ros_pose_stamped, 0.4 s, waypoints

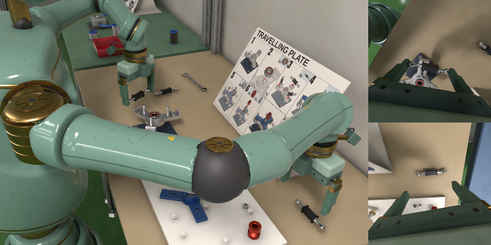R 580 -382 73, -1 0 -100, 14 -99 0, 108. L 364 147 97, 0 1 -100, 89 46 0, 99. Base. Camera 107 -796 640, 33 76 -56, 92 -40 0
right_pose: {position: {x: 0.5797, y: -0.3821, z: 0.0726}, orientation: {x: -0.998, y: -0.068, z: 0.004, w: 0.002}}
right_gripper: {position: 0.1076}
left_pose: {position: {x: 0.3635, y: 0.1466, z: 0.0968}, orientation: {x: -0.518, y: -0.856, z: -0.004, w: 0.002}}
left_gripper: {position: 0.0990}
base: {forward: 0.0000, left: 0.0000, turn_left: 0.000}

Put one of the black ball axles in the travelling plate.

right_pose: {position: {x: 0.6049, y: -0.3880, z: 0.0543}, orientation: {x: -1.000, y: 0.002, z: 0.001, w: 0.000}}
left_pose: {position: {x: 0.3561, y: 0.1279, z: 0.0927}, orientation: {x: -0.518, y: -0.855, z: -0.002, w: 0.002}}
left_gripper: {position: 0.0954}
base: {forward: 0.0000, left: -0.0001, turn_left: 0.000}
